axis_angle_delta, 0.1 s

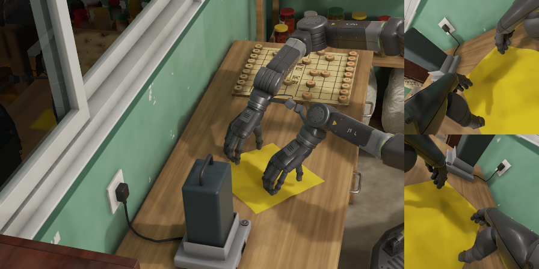R 585 -326 34, 2 1 -100, 97 24 3, 83, tips 15 -2 125, 21 96 126, 4 96 125, -12 96 121, -28 97 106. L 574 -155 34, 2 0 -100, -99 13 -2, 80, tips 15 1 124, 21 -94 126, 4 -95 125, -13 -95 122, -27 -94 107. Camera 1343 968 1153, -35 -74 -57, -88 47 -7

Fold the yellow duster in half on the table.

right position: 0.0 0.0 -0.4; gripper: 8.1; thumb: 0.0 0.4 0.0; index: 0.0 -0.2 0.0; middle: 0.0 -0.1 0.0; ring: 0.0 -0.2 0.0; little: 0.0 -0.2 0.1
left position: 0.1 0.0 -0.3; gripper: 7.6; thumb: 0.0 -0.5 0.0; index: 0.0 0.2 0.0; middle: 0.0 0.2 0.0; ring: 0.0 0.2 0.0; little: 0.0 -0.1 0.0
